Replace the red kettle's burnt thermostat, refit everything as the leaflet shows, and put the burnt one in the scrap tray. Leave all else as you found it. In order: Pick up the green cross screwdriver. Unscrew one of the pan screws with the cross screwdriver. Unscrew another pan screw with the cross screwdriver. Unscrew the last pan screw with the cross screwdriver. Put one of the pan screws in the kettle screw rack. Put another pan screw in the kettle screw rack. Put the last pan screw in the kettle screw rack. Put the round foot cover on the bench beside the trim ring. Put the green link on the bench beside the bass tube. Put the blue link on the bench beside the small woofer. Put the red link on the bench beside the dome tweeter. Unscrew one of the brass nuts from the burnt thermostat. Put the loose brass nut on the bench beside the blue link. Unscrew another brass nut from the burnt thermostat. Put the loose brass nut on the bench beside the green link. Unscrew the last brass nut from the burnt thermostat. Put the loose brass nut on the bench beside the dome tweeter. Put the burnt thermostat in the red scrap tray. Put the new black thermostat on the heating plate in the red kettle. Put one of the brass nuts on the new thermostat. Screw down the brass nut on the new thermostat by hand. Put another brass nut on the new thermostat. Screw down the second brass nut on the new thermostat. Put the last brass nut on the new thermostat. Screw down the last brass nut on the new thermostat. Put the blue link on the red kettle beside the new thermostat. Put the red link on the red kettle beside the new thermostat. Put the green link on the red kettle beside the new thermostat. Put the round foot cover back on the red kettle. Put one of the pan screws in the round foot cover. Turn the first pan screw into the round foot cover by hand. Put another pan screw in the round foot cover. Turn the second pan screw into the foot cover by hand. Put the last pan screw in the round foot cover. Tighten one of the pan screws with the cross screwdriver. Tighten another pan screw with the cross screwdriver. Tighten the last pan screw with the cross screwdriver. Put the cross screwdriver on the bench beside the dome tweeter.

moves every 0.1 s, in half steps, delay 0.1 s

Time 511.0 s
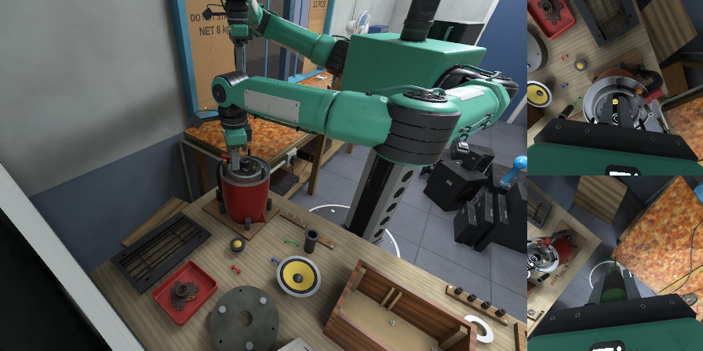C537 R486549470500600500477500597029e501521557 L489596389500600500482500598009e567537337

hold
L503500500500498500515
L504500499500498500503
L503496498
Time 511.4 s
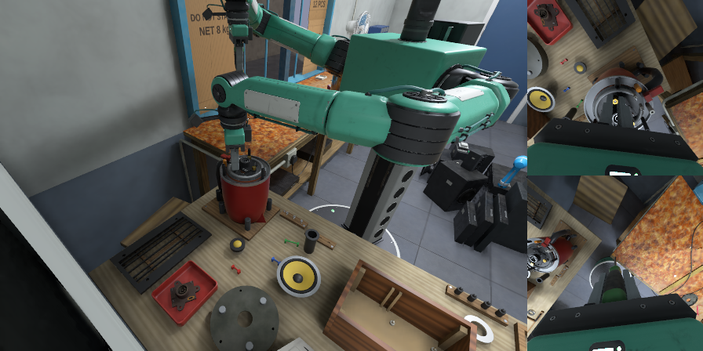C537 R486549470500600500477500597029e501521557 L489596389500600500483500599023e567537337

L502486499
L502476499500490500500
L504478499500454500500
L504484499500418500503
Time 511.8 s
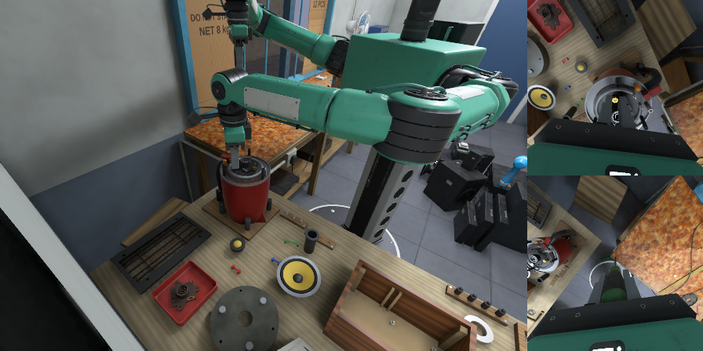C537 R486549470500600500477500597029e501521557 L489593389500600500476500597012e567535337

L503490500500402500500
L501494502500400500500
L503496500500400500500
L503498498500400500500e500492503
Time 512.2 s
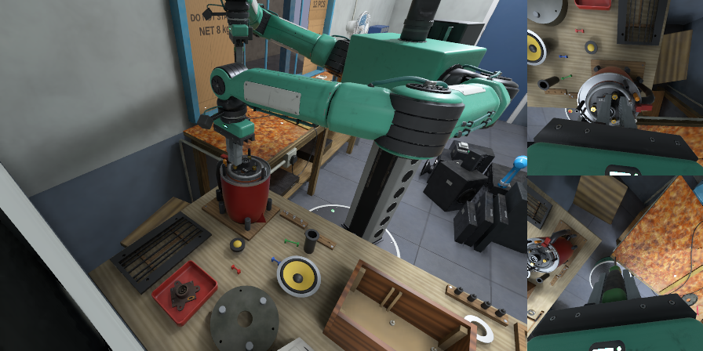C537 R486549470500600500477500597029e501521557 L489592389500600500417500556015e567533338

L503500498501400502500
L503498500501400502500
L503498500500400500500
L504498499500400500500e497490505
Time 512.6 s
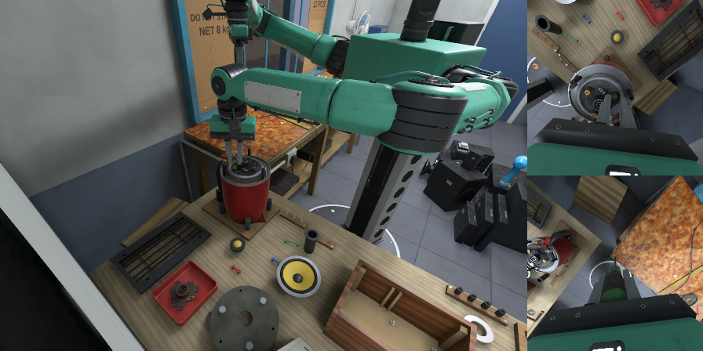C537 R486549470500600500477500597029e501521557 L489592389500600500401500483015e567531338

L504498499500400500500
L504498499500400500500
L503498500500400500500
L503498500500400500500e498488507
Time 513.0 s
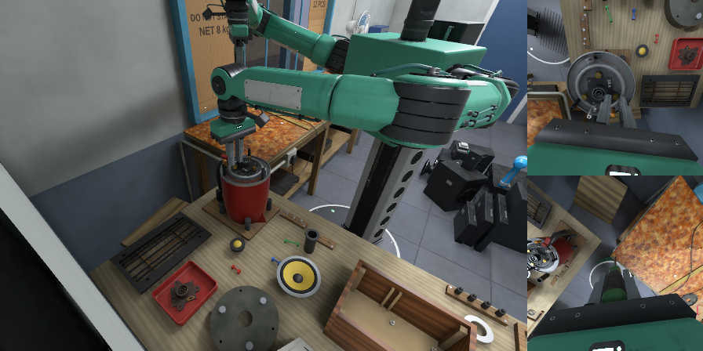C537 R486549470500600500477500597029e501521557 L489592389500600500440500420015e567529338

L504498499500400500500
L504500499500400500500
L502508499500400500500
L502514499498400501500
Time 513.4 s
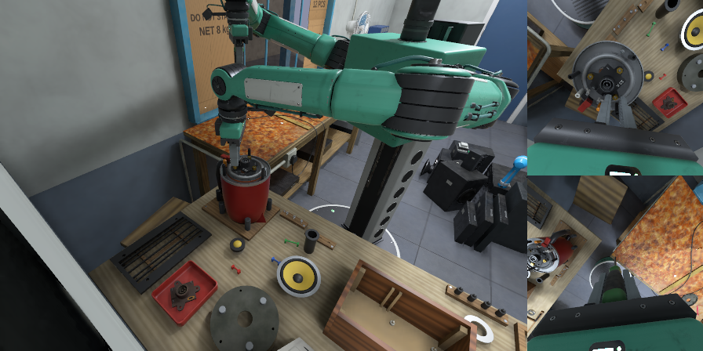C537 R486549470500600500477500597029e501521557 L489592389500600500512500401015e567526339

L502516499498400501500
L502514499501400502500e496492508
L502508499501400502500
L503502500500410500500
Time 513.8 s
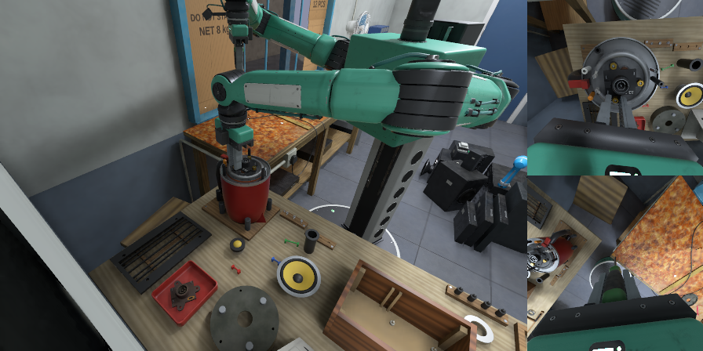C537 R486550470500600500477500597029e501522557 L489596389499600500578501437015e567524340

L503498500500448500500
L503498500500482500485
hold
hold
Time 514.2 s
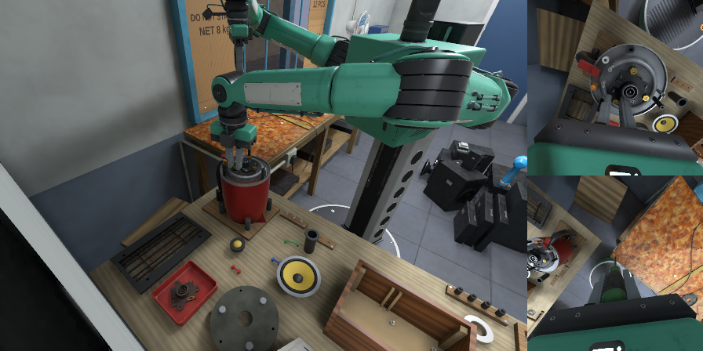C537 R486549470500600500477500597029e501522557 L489596389500600500594500466010e567523341

hold
L504498499500510500500
L504498499500546500500
L504498499500582500500
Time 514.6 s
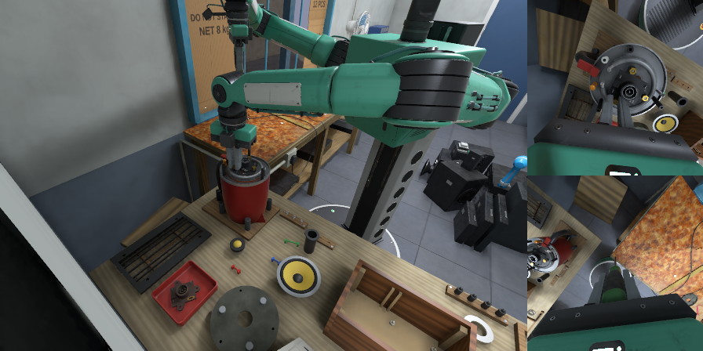C537 R486549470500600500477500597029e501522557 L489596389500600500591500458009e567524340

L504498499500598500500
L504498499500600500500
L504496499500600500500
L504496499500600500500
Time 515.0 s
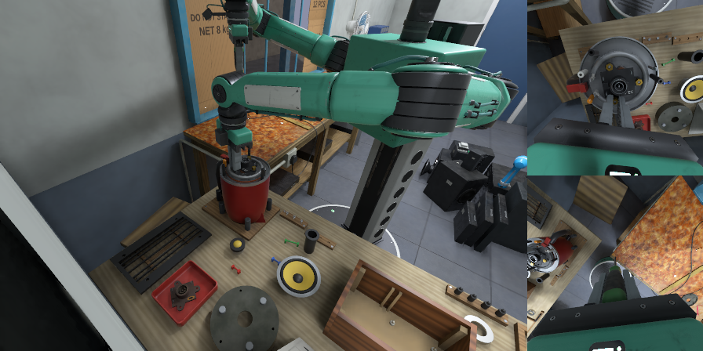C537 R486549470500600500477500597029e501522557 L489596389500600500540500408009e567528339

L504496499500600500500
L503496500500600500500e496512501
L503496500500600500500
L503496500500600500500
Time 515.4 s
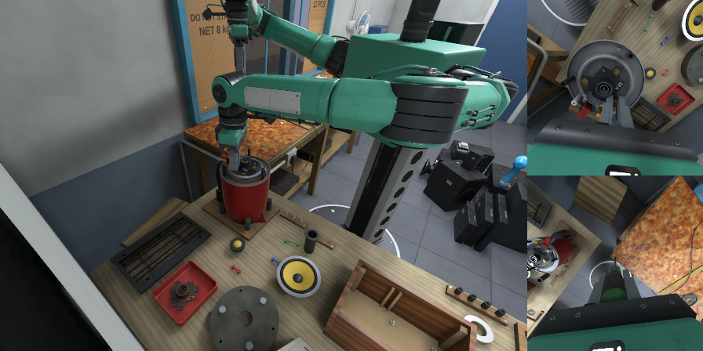C537 R486549470500600500477500597029e501521557 L489596389500600500465500406009e567530338

L504496499500600500500
L504496499500600500500
L503496500500598500500
L503496500500600500500e497508502
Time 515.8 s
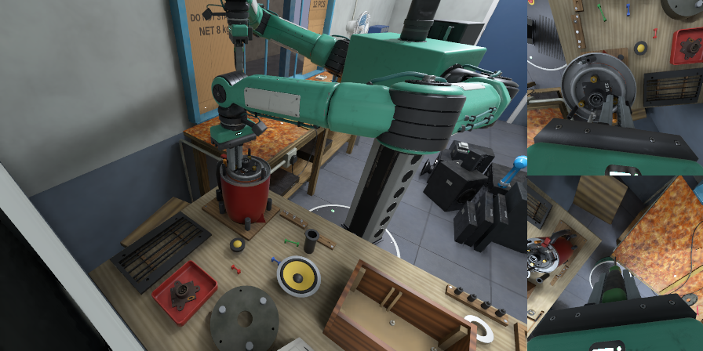C537 R486550470500600500477500597029e501521557 L489596389500600500410500456009e567533338

L503496500500600500500
L504498499500600500500
L504498499500600500500
L504498499500600500500
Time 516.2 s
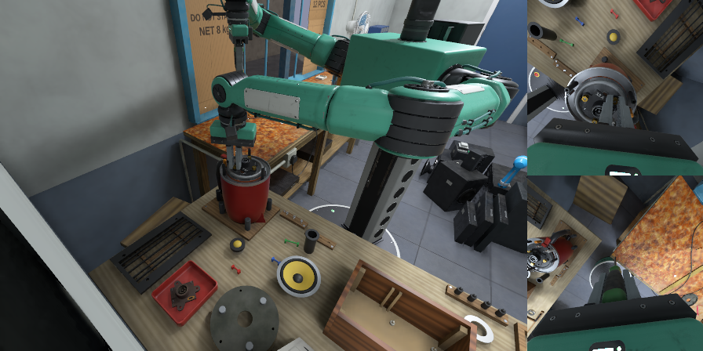C537 R486549470500600500477500597029e501521557 L489596389500600500405500530009e567535337

L504496499500598500500
L504496499500600500500
L504498499500602500500
L504498499500590500500e495504504
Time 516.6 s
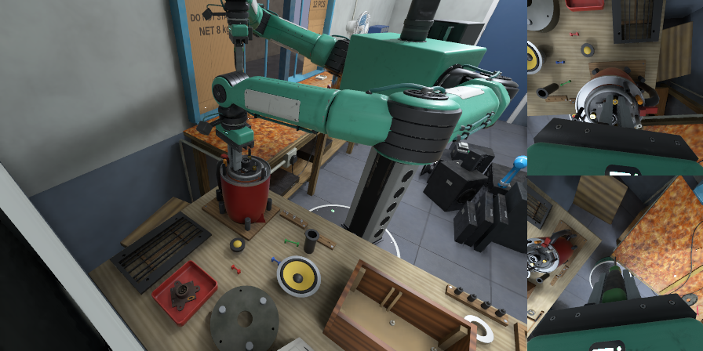C537 R486550470500600500477500597029e501521557 L489596389499600500452500588009e567537337

L503498500500554500500
hold
hold
L504496499500500500514
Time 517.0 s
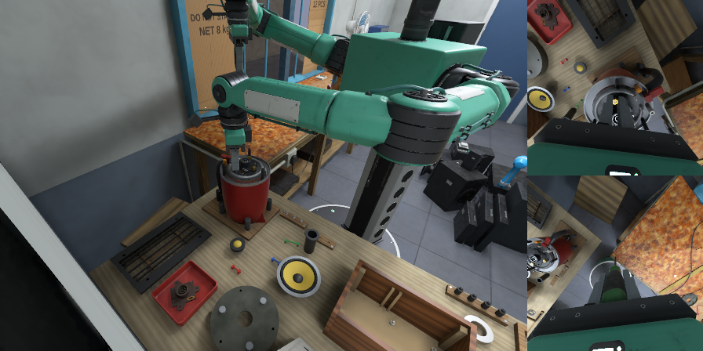C537 R486550470500600500477500597029e501521557 L489596389499600500483500599009e567536337

L504496499500500500503
hold
L503492500
L500480500
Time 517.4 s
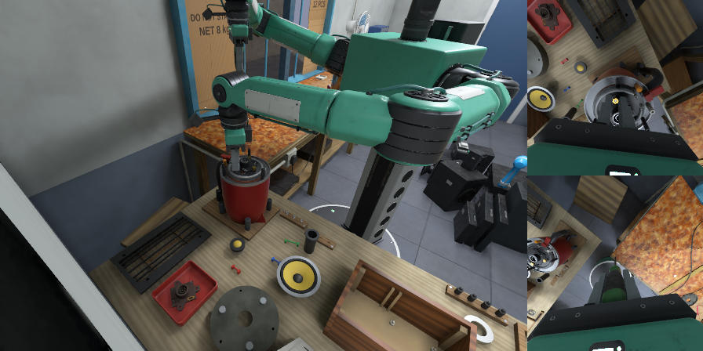C537 R486549470500600500477500597029e501521557 L489596389500600500483500599012e567536337

L500476500500476500500
L504480499500438500503
L506486498500416500500
L506492498500410500500
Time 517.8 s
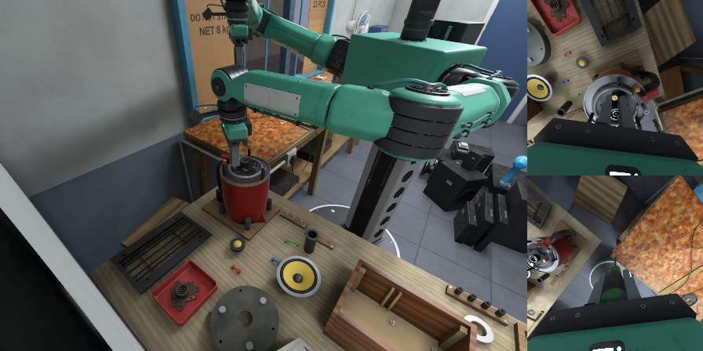C537 R486549470500600500477500597029e501521557 L489592389500600500454500589015e567534337

L504502499500408500500e498496504
L502512499500408500500
L502518499501432502500
L502520499501470502500
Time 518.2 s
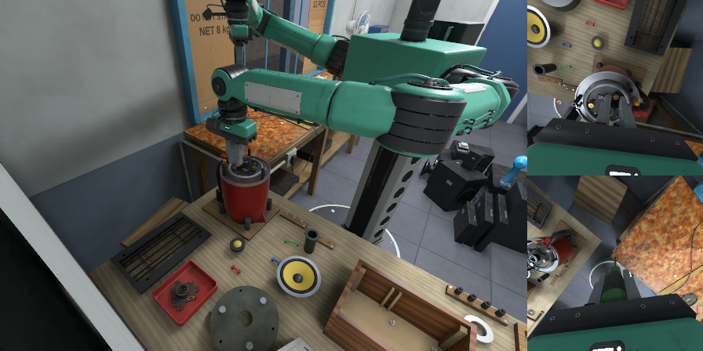C537 R486549470500600500477500597029e501521557 L489593389500600500409500541015e567533337

L504514499
L503504500500500500485
hold
hold
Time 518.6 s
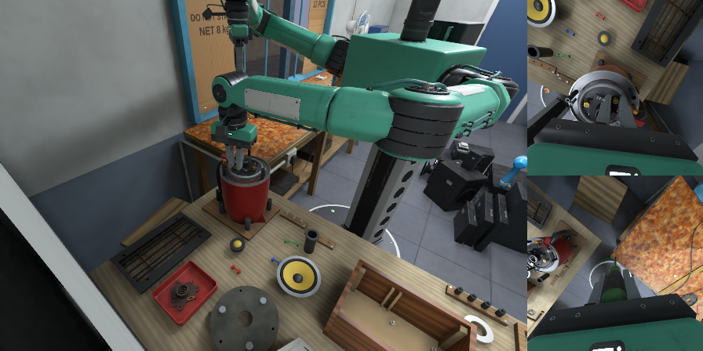C537 R486549470500600500477500597029e501521557 L489596389500600500406500534010e567534337

hold
L503498500
L503498500500526500500
L503498500500564500500
L503498500500588500500e497506502
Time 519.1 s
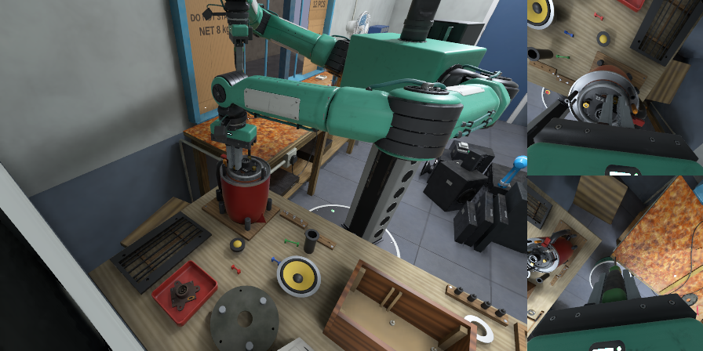C537 R486549470500600500477500597029e501521557 L489596389500600500412500548009e567535337

L503498500500592500500
L503498500500594500500
L503498500500596500500
L503498500500570500500
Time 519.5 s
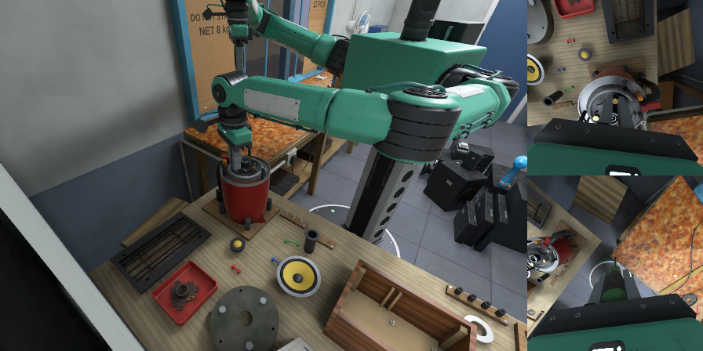C537 R486550470500600500477500597029e501521557 L489596389500600500463500593011e566536337

L503498500501532502500
hold
hold
L503498500500500500515
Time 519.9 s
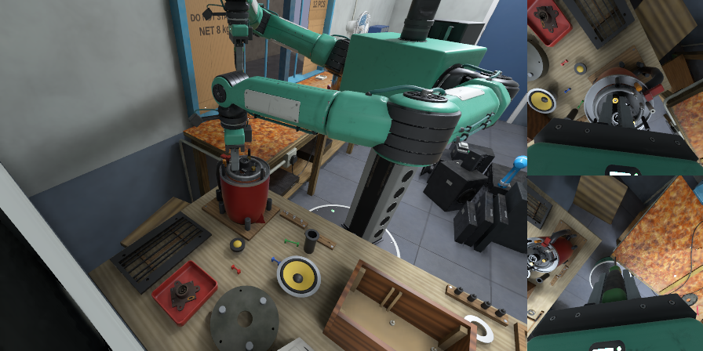C537 R486549470500600500477500597029e501521557 L489596389500600500486500599011e567537337

hold
L503498500500500500495
hold
hold
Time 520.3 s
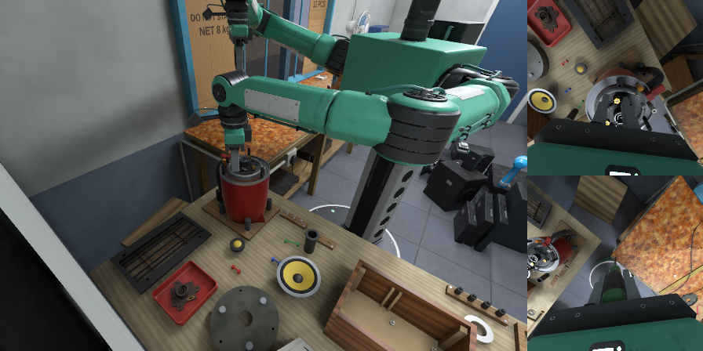C537 R486549470500600500477500597029e501521557 L489596389500600500486500599013e566536337

hold
hold
L504482499
L505464496
L510450487
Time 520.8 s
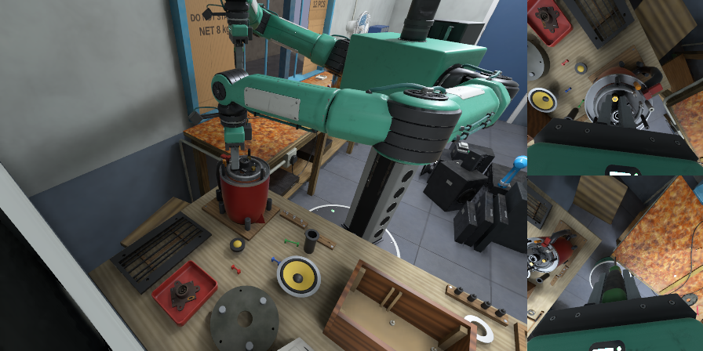C537 R485550470500600500477500597029e501521557 L489592389500600500486500599013e567535337

L520448471500494500504
L540464445500470500500
L557488424500446500500e559488443
L565496415502434499500e567492439
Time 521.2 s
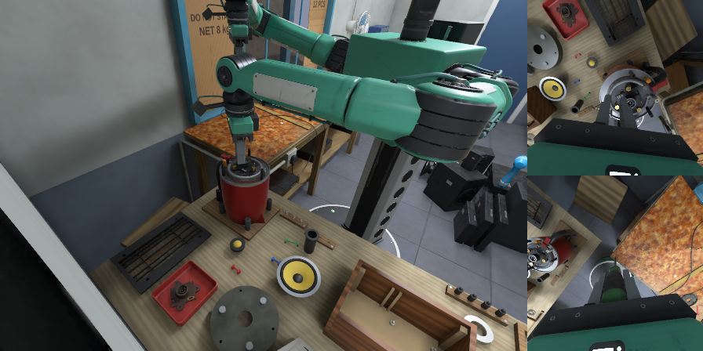C537 R486550470500600500477500597029e501521557 L496585378499600499465500594017e576530328

L566498419502432499500e569496442
L566506422500432500500e572500445
L563522424500432500500e568512451
L552550433500432500500e556526461
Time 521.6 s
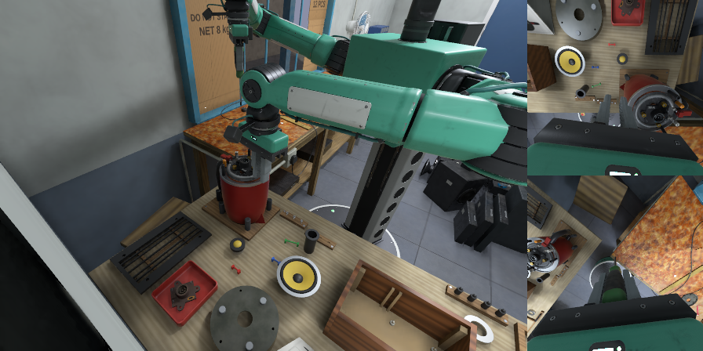C537 R486549470500600500477500597029e501522557 L510587361499600500423500563017e592530315

L540576445500432500500e545534469
L532592457500432500500e529540479
L525596467500432500504e523540484
L522594473500432500500
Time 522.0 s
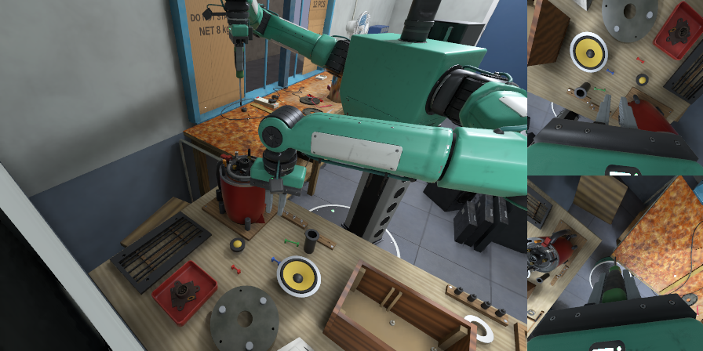C537 R486549470500600500477500597029e501522557 L517607350500600500401500516021e600538310

L521592475500432500497
L515592480500432500500
L507590489500432500500
L502580496500432500500
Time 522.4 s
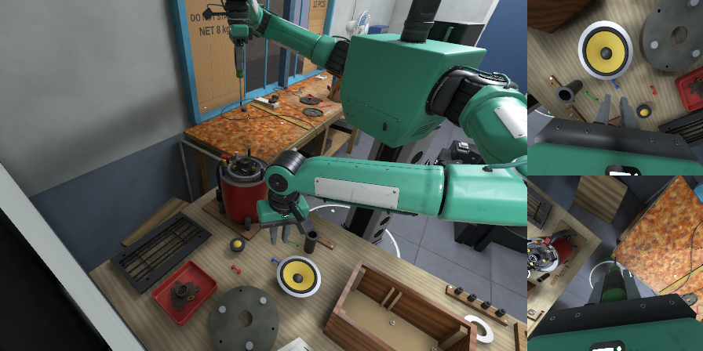C537 R486549470500600500477500597029e501522557 L520627346500600500406500465018e602548309

L503568500501434502500
L502550503500432503500e494526505
L502530503498436501500e489512506
L503512500500462500500
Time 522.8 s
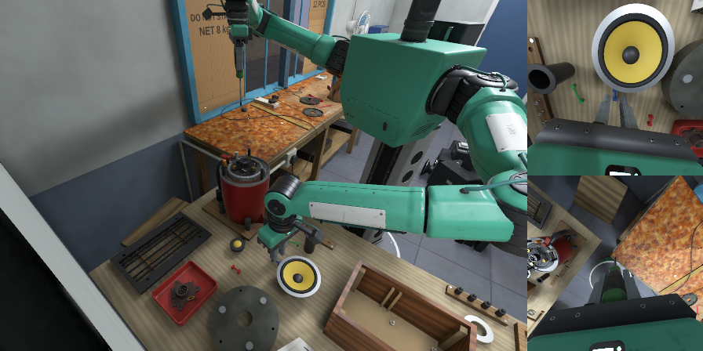C537 R486549470500600500477500597029e501522557 L520639346500600500435500424018e600554310

L502504499
hold
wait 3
L501498502
hold
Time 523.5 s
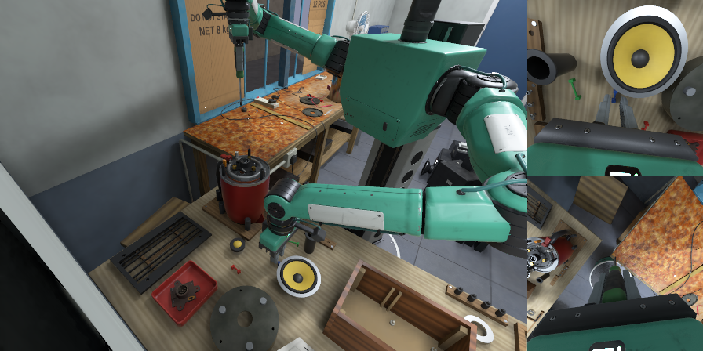C537 R486549470500600500477500597029e501522557 L520640346500600500439500421018e600554310

hold
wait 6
L501510502498498501497
L501522502
L501524502500498500500
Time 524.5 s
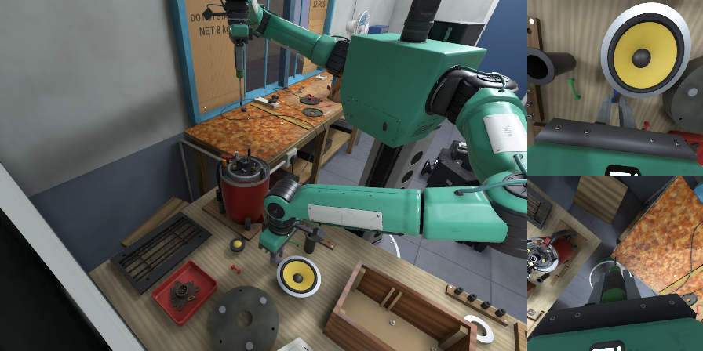C537 R486549470500600500477500597029e501522557 L520642347500600500440500420015e600555310

L501518502
hold
L503500500
L503498500500500500485
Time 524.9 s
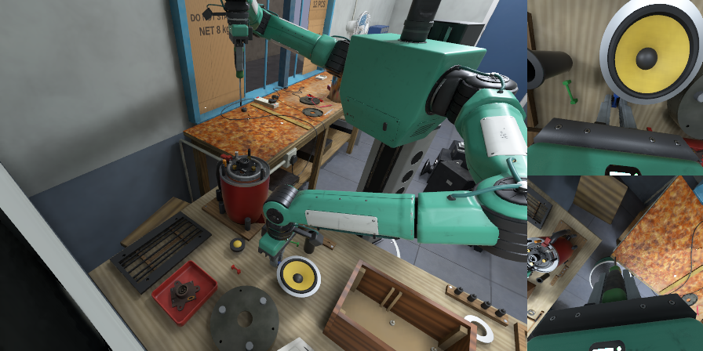C537 R486549470500600500477500597029e501522557 L520645347500600500440500420015e599557311

hold
hold
hold
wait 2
L500480500
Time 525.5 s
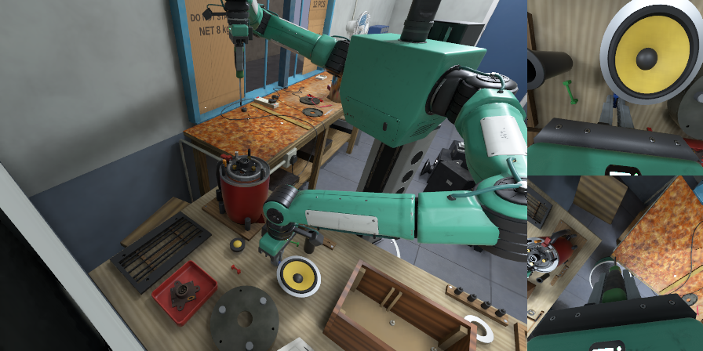C537 R486549470500600500477500597029e501522557 L520645347500600500440500420009e599557311

L500460500
L501436502
L502420503
L498406507
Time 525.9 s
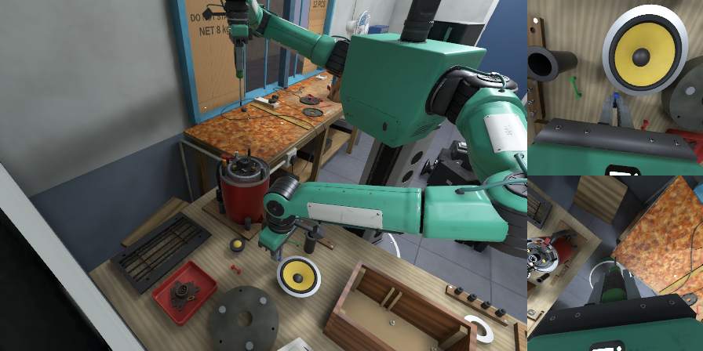C537 R486549470500600500477500597029e501522557 L519635347500600500440500420009e601551309

L493400513
L487398518e488448507
L485396522e485446510
L487400526
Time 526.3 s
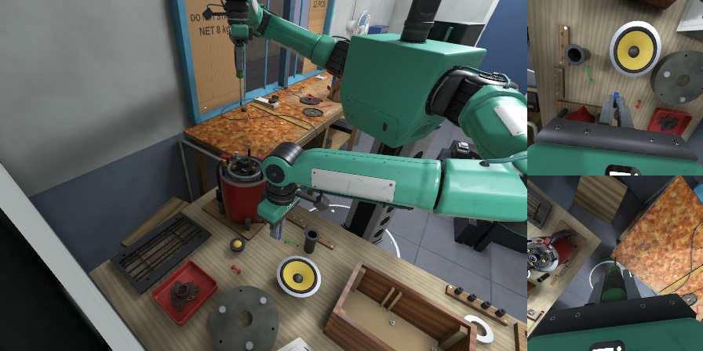C537 R486550470500600500477500597029e501522557 L517613350500600500440500420009e600540310

L485400530
L482408532
L474414541
L461440560
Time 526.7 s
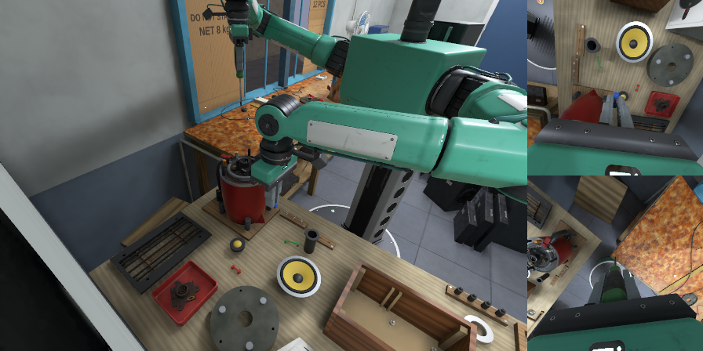C537 R486549470500600501477499597029e501522557 L513592357500600500440500420009e594531314

L449464577
L446486586
L446496586
L449502587e430496563
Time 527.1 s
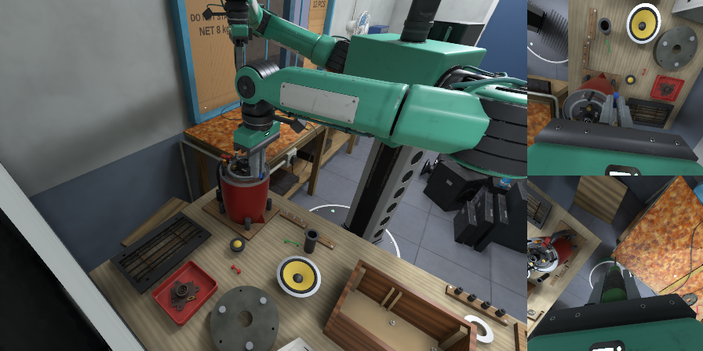C537 R485550470500600500477500597029e501522557 L501586374501600500440500420009e579529326

L449504584
L452500577
L458500567
L472508542501498502500
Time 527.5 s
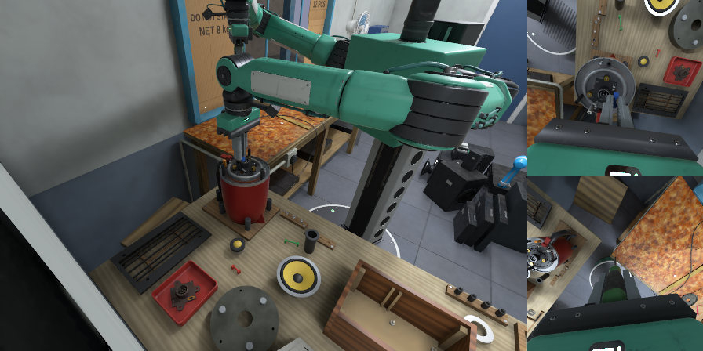C537 R486550470500600500477500597029e501522557 L490586392501600500440500420009e566529340

L486518521
L498522507
L501520502
L502512499
